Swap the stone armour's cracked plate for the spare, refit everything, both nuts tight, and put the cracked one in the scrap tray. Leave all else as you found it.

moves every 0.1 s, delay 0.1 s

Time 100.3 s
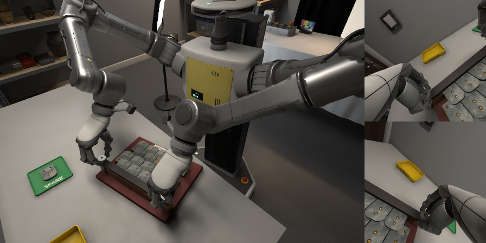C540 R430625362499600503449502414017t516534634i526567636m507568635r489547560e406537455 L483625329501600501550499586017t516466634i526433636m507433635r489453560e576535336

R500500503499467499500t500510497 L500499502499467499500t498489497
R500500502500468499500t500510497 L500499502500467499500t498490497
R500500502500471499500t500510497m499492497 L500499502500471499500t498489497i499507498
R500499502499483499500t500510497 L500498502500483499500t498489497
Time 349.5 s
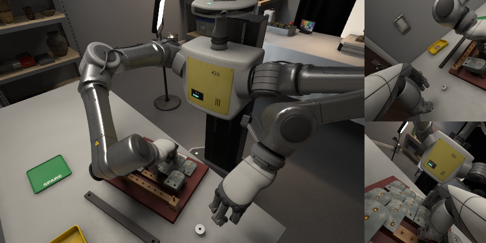C540 R478635363505599509552490585056t513515634i526588635m506587635r489545562e432565407 L522614313500600501578499562035t514475634i525424635m507423635r489457571e629554347

R501474500m500501500r500499502e504486503
R502474498i500501500r500499505
R505476490500499501500r500499506
R509481481499499501500t500499500i500502500m500501499r500499506
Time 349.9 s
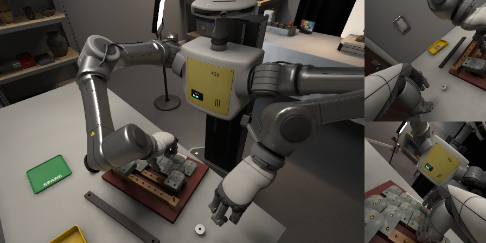C540 R479625362506600508553490584060t512513634i526588635m506589636r489544565e434559407 L522614314500600501578499562035t514475634i525424635m507423635r489457571e629554347

R515489474498499501500r500499504
R518495470498499501500r500500503
R518501470498499502500
R515506474r500500501
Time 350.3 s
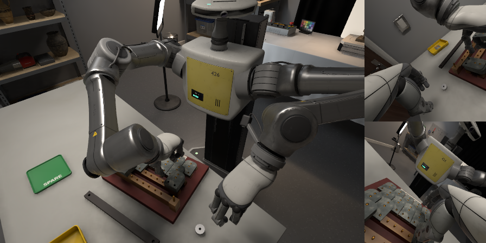C540 R485621350505600506551492585062t512512634i526590635m506590635r489544571e448564399 L522614313500600501578499562035t514475634i525424635m507423635r489457571e629554347

R509505485498500501500
hold
hold
hold
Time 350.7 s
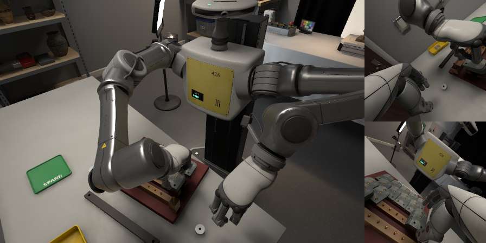C540 R488623344504600505551494586062t512512634i526590635m506590635r489543571e453568397 L522614313500600501578499562035t514475634i525424635m507423635r489457571e629554347

hold
hold
R500500501
hold
